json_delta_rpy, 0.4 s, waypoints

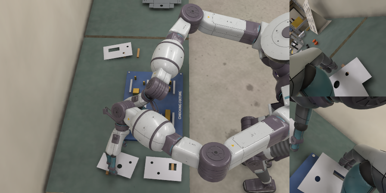R 823 149 916, -1 -9 -100, 100 -1 -1, 105, tips 21 -4 153, 30 122 155, 6 121 155. L 879 369 894, -10 4 -99, -28 -96 -1, 119, tips 21 14 151, 30 -127 154, 6 -130 154. Base. Camera 652 1089 2342, 7 -60 -80, -100 -7 -4

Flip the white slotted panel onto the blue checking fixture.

{"right": {"position": {"x": -1.7, "y": -0.5, "z": -5.4}, "grip": 0.75, "thumb": {"thumb_x": 0.6, "thumb_y": 10.5, "thumb_z": 1.3}, "index": {"index_x": -0.6, "index_y": -7.5, "index_z": 1.3}, "middle": {"middle_x": 0.0, "middle_y": -2.8, "middle_z": -0.4}}, "left": {"thumb": {"thumb_x": 0.1, "thumb_y": 0.1, "thumb_z": 0.0}, "index": {"index_x": 0.0, "index_y": -2.1, "index_z": -0.6}, "middle": {"middle_x": 0.1, "middle_y": 0.3, "middle_z": -0.1}}, "base": {"forward": 0.0, "left": 0.1, "turn_left": 0.0}}
